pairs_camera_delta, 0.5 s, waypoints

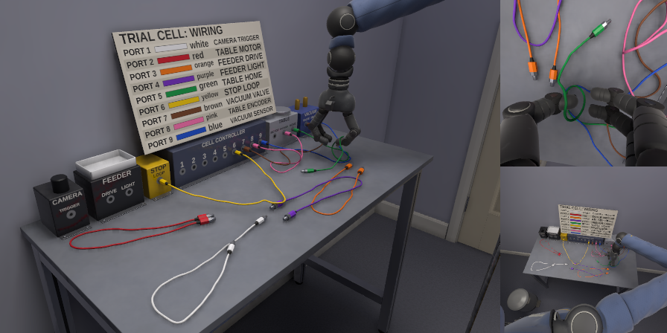R 260 -72 1240, 0 91 42, -85 -23 48, 17, tips 0 -20 159, 15 19 160, -15 19 160. Camera 505, 0 -91 -41

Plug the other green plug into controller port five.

position x=-36 y=-3 z=-36 rotation rx=+0.3 ry=-41.3 rz=-19.2 grip=+1 thumb thumb_x=+0 thumb_y=+0 thumb_z=+1 index index_x=+0 index_y=+0 index_z=+0 middle middle_x=+0 middle_y=+0 middle_z=+0
